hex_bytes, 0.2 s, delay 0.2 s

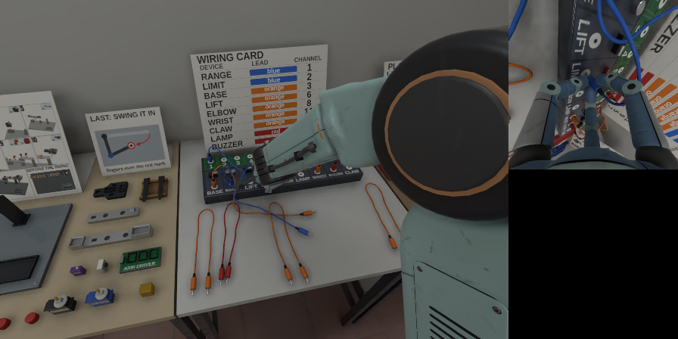R 44 531 501, 2 77 63, 8 -63 77, 11, tips 0 -17 146, 15 3 146, -7 -1 142. Base. Camera 598, 0 72 70, 100 0 0

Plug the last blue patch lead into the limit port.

800800800800800800FFF800800800800800800800800800800800800
